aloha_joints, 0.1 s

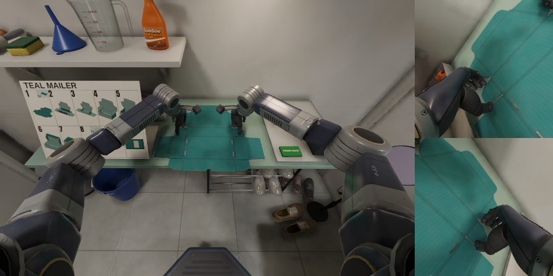R joints 24 77 -86 62 58 -66 32, 643 -140 21, -15 -13 -98, 97 15 -17, 47, tips 15 16 124, 21 78 125, 4 78 125, -12 79 122, -27 80 110. L joints 21 70 -73 61 48 -72 25, 643 127 20, -15 13 -98, -97 19 18, 46, tips 15 -16 124, 20 -77 125, 4 -78 126, -12 -78 122, -27 -81 109. Torso joints 453. Base. Head 0 49. Camera 112 0 562, 66 0 -75, 0 -100 0
[0.360, 1.223, -1.276, 1.063, 0.838, -1.256, 0.437, 0.48, 0.015, -0.016, 0.124, 0.020, -0.077, 0.125, 0.004, -0.078, 0.126, -0.012, -0.078, 0.122, -0.027, -0.081, 0.109, 0.413, 1.347, -1.506, 1.083, 1.007, -1.159, 0.551, 0.49, 0.015, 0.016, 0.124, 0.021, 0.078, 0.125, 0.004, 0.078, 0.125, -0.012, 0.079, 0.122, -0.027, 0.080, 0.110, 0.453, 0.000, 0.000, 0.000, -0.001, 0.851]

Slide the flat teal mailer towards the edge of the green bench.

[0.360, 1.223, -1.276, 1.064, 0.838, -1.257, 0.437, 0.48, 0.015, -0.016, 0.124, 0.020, -0.077, 0.125, 0.004, -0.078, 0.125, -0.012, -0.078, 0.122, -0.028, -0.081, 0.109, 0.410, 1.345, -1.507, 1.080, 1.012, -1.161, 0.548, 0.51, 0.015, 0.015, 0.124, 0.022, 0.080, 0.126, 0.004, 0.078, 0.125, -0.012, 0.078, 0.122, -0.027, 0.080, 0.110, 0.453, -0.004, 0.000, 0.000, 0.000, 0.851]
